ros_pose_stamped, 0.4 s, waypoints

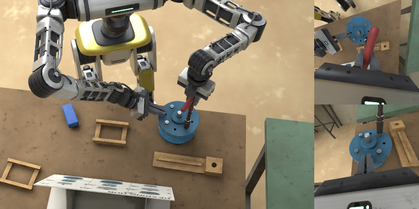R 357 84 896, 25 80 -55, 96 -30 0, 3. L 439 155 1075, -1 0 -100, 77 64 -1, 17. Base. Camera 1249 -288 2466, -50 20 -84, 28 96 6
right_pose: {position: {x: 0.3574, y: 0.0835, z: 0.8958}, orientation: {x: -0.708, y: -0.523, z: -0.384, w: 0.280}}
right_gripper: {position: 0.0031}
left_pose: {position: {x: 0.4395, y: 0.1554, z: 1.0746}, orientation: {x: -0.423, y: -0.906, z: 0.002, w: 0.003}}
left_gripper: {position: 0.0173}
base: {forward: 0.0000, left: 0.0000, turn_left: 0.000}

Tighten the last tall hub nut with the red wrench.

right_pose: {position: {x: 0.3570, y: 0.0826, z: 0.8899}, orientation: {x: -0.711, y: -0.524, z: -0.377, w: 0.278}}
right_gripper: {position: 0.0066}
left_pose: {position: {x: 0.4387, y: 0.1552, z: 1.0750}, orientation: {x: -0.154, y: -0.988, z: 0.001, w: 0.002}}
left_gripper: {position: 0.0004}
base: {forward: 0.0001, left: -0.0001, turn_left: 0.000}
